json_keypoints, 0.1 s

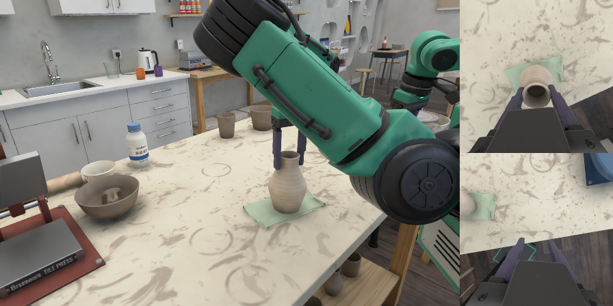R 471 4 153, 15 9 -98, 50 -87 0, 50. L 414 272 130, 0 0 -100, 35 -94 0, 51. Camera -230 376 444, 91 5 -41, 4 -100 -4
{"right": {"points": [452.5, -6.4, 271.0, 453.3, 34.5, 152.9, 488.5, -26.2, 153.0]}, "left": {"points": [413.3, 272.3, 250.0, 426.1, 239.2, 130.1, 401.1, 305.4, 130.0]}}

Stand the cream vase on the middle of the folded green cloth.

{"right": {"points": [452.5, -6.5, 271.0, 453.3, 34.4, 152.8, 488.5, -26.3, 152.9]}, "left": {"points": [413.2, 272.2, 249.3, 430.1, 228.6, 129.2, 396.8, 316.3, 129.4]}}
